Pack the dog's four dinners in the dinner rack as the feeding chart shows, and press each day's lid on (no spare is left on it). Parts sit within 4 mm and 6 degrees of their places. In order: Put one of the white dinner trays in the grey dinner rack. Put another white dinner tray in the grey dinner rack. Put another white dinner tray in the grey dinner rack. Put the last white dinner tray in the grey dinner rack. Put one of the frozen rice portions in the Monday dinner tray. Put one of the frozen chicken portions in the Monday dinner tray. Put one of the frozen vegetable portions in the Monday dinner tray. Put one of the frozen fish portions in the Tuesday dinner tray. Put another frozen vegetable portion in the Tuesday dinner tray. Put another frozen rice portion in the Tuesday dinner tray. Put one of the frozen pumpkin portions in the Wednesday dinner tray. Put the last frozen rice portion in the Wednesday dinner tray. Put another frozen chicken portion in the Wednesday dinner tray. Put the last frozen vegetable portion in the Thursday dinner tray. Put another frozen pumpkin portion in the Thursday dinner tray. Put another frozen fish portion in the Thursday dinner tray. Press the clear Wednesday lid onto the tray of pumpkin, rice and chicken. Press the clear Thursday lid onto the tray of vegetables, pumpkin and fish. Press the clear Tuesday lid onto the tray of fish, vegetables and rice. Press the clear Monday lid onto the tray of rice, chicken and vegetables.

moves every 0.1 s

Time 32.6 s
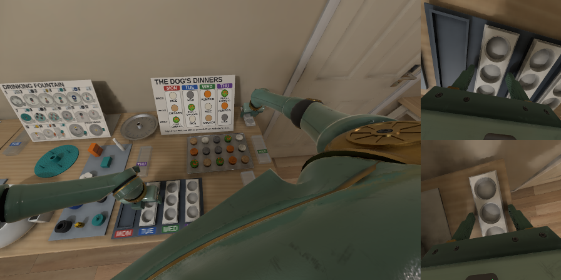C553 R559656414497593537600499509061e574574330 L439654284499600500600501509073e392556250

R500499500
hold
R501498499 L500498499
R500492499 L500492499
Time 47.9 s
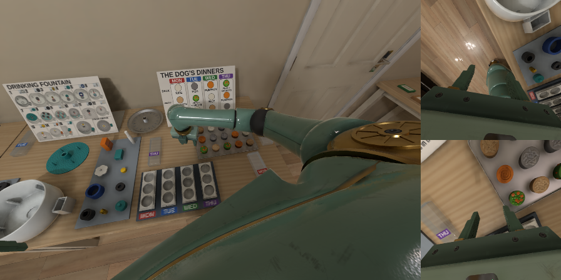C553 R475642351503599514599499485053e544582329 L366622239500600500555500584069e375538173

R531502540495507501500
R532501541495507501500
R533501541495507501500
R532502540495507501500
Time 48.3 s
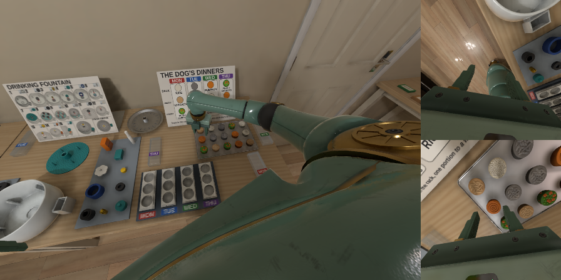C553 R488643369503600505597499474053e550578332 L366622239500600500555500584069e375538173

R530503537496506502500
R525505530497505502500
R518508523498504501500
R510508514499503500500
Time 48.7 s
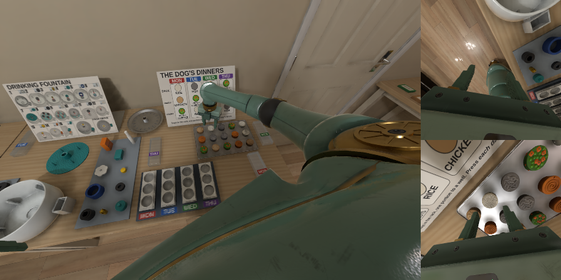C553 R499645383500600499594499467053e549576333 L366622239500600500555500584069e375538173

R504506506
R501503502
hold
hold
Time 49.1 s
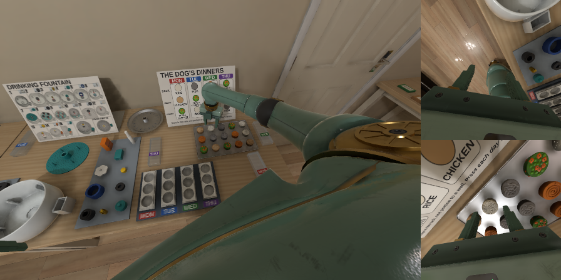C553 R500647385501600499594499466053e548576333 L366622239500600500555500584069e375538173

R501507500
R501514501500499500500
R501516500
R501512500
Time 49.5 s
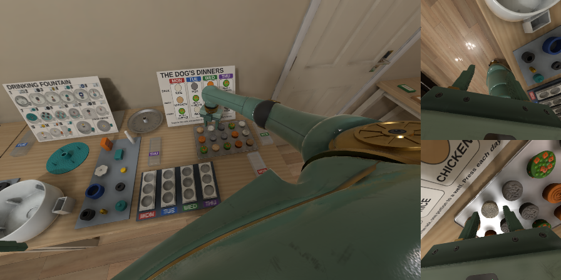C553 R500651385501600499594499467053e545578332 L366622239500600500555500584069e375538173

R501508500
R500505500
hold
hold
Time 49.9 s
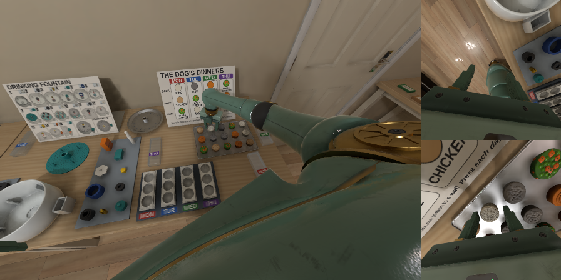C553 R501655385501600499594499467053e544578332 L366622239500600500555500584069e375538173

R500499500500500500482
hold
hold
hold
hold
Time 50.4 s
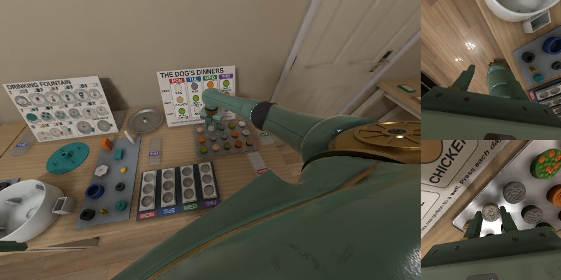C553 R500654385501600499594499467039e544578332 L366622239500600500555500584069e375538173

R501492500
R500484499
R494477493500499500500
R486474484500497500500
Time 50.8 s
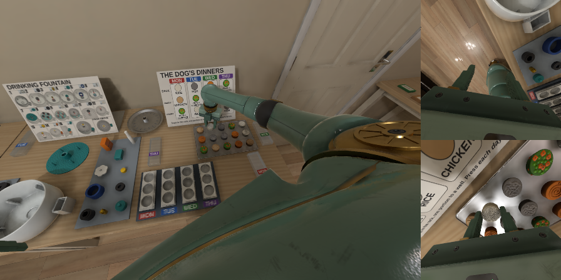C553 R499649384501600500594499467039e547577332 L366622239500600500555500584069e375538173

R476478473500494500500e508497502
R468486464499493500500
R463493460499492500500
R462497460499492500500
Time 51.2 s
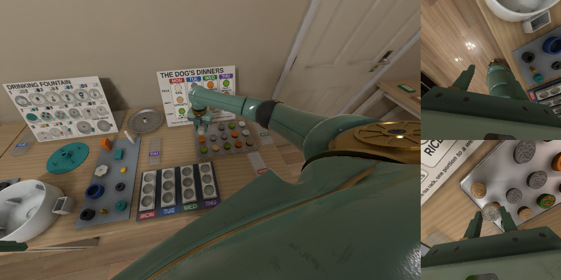C553 R485642368501600500598499478039e548577332 L366622239500600500555500584069e375538173

R462499461499492500500
R463499462500492500500
R462499461500492500500
R462499461500493501500
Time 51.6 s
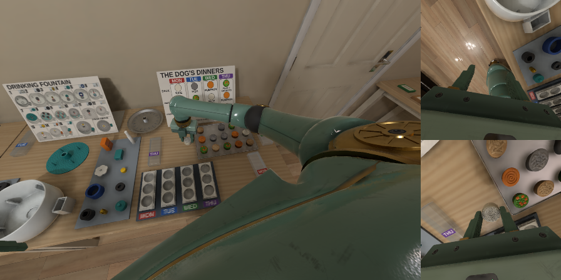C553 R469642351501600500599499490039e539580330 L366622239500600500555500584069e375538173

R464499462499493501500
R466499462499492500500
R465499461500492500500
R464499461500492500500
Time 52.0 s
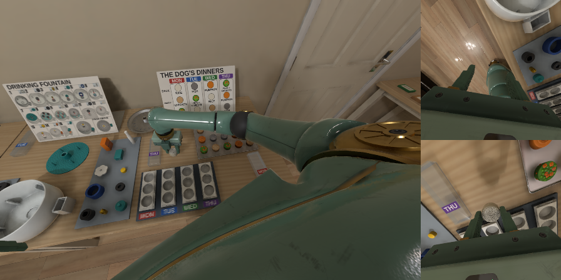C553 R456642337501600499600499500039e527582325 L366622239500600500555500584069e375538173

R465500460500492501500
R465501460500492501500
R465501462500493500500
R466500466500493500500
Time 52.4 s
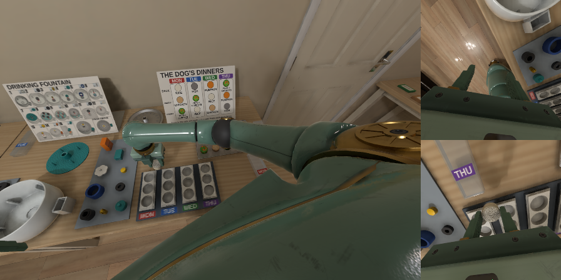C553 R440642320501600499599499511039e512582317 L366622239500600500555500584069e375538173

R472502472500494501500
R480505478500496501500
R489506487
R495506494
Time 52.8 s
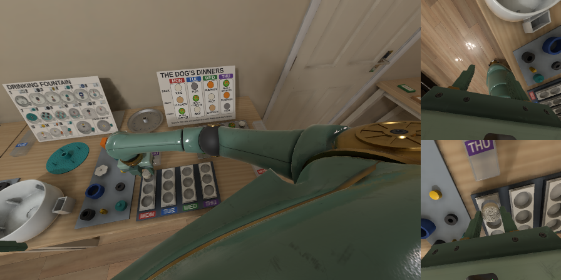C553 R431644310501600499599499517039e503581310 L366622239500600500555500584069e375538173

R498504498
hold
hold
hold
R501504499
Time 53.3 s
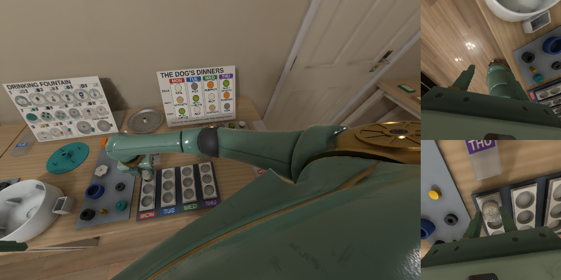C553 R431645310501600499599500517039e502581309 L366622239500600500555500584069e375538173

R501508499
R501511499
R500512500
R500511500
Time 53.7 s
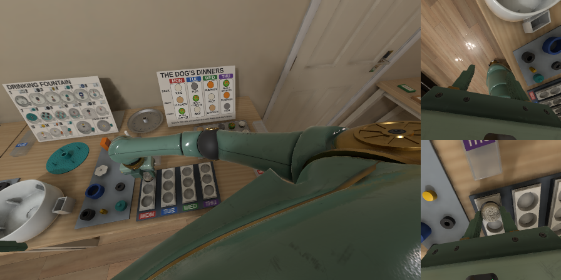C553 R431650310501600499599499517039e502582307 L366622239500600500555500584069e375538173

R500508499500500500514
R501505499500500500512
hold
R500500500
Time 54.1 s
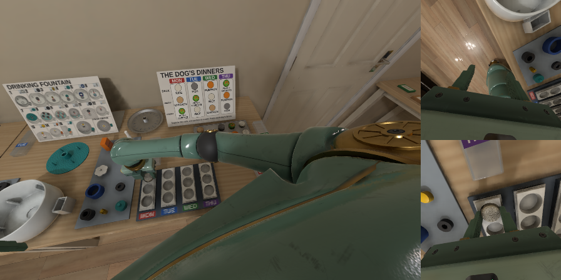C553 R431652310501600499599499517039e502583306 L366622239500600500555500584069e375538173

hold
hold
R501499500
R502492500
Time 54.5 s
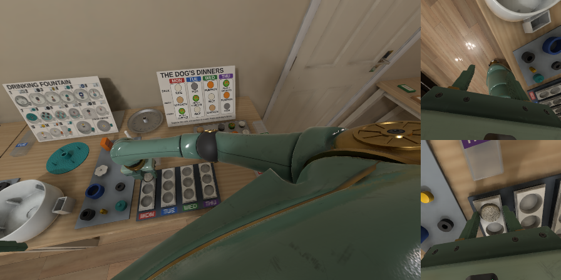C553 R431652310501600499599499517051e502583306 L366622239500600500555500584069e375538173

R505484502
R515479508500503500500
R527479515500506500505
R539484521500509500500
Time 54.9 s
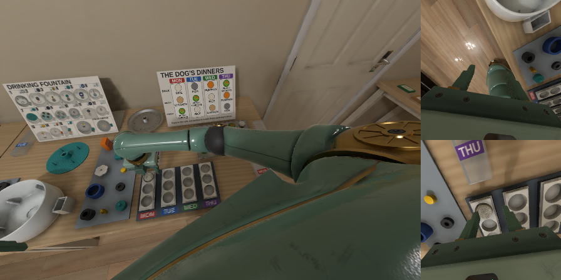C553 R435645312500600499599500514051e509583313 L366622239500600500555500584069e375538173

R546491524499510499500
R549497526499511499497
R550501527500512499500
R551501526500512499500
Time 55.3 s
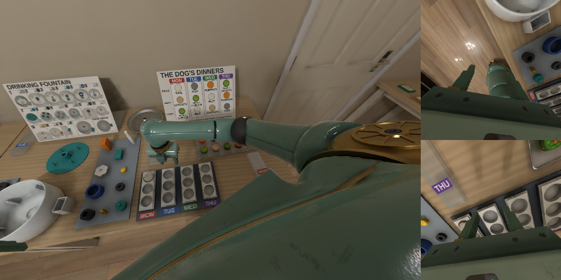C553 R454642322500600499600500499053e529585323 L366622239500600500555500584069e375538173

R551500526500512499500
R551500526499512499500
R551501526499512499500
R550501527500512499500
